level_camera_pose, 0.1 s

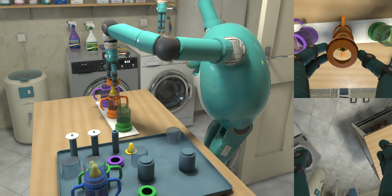R 88 243 1733, 0 100 0, -7 0 -100, 126, tips 0 -75 146, 12 74 147, -12 74 147. L -154 398 1204, 0 100 -1, 27 -1 -96, 52, tips 0 35 145, 12 -35 146, -12 -34 146. Base. Camera 580, 0 37 93, 100 0 0
R522561683500600500493500400126t500500500i500500500m500500500 L461599551500600499527499404052t500500500i500500500m500500500 B500500500

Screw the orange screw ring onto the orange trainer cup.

L461602551500600499527499404037t500478494i500519496m500516497
